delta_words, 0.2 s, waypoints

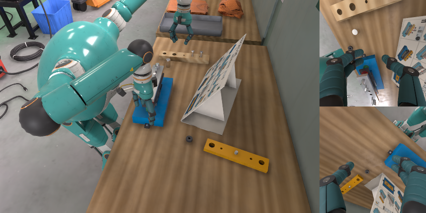R -56 570 541, 0 100 0, -43 0 90, 86, tips 0 -52 145, 12 51 147, -12 51 147. L 99 572 1033, -3 100 -2, 87 2 -49, 41, tips 0 29 145, 12 -28 147, -12 -29 147. Base. Camera 784, -1 71 70, 100 1 0

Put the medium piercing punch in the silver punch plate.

R right 0 tipaway 0 open 1t500500500i500500500m500500500 L right 60 down 50 away 90 cw 8 tipleft 1 close 1t500500500i500500500m500501500 B500500500
